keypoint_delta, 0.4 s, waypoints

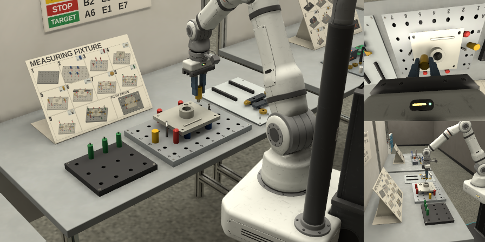R 55 796 1672, 0 100 -1, -75 -1 -66, 23. Camera 949, 0 48 88, 100 0 0

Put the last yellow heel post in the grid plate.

R572530566484500486518500516
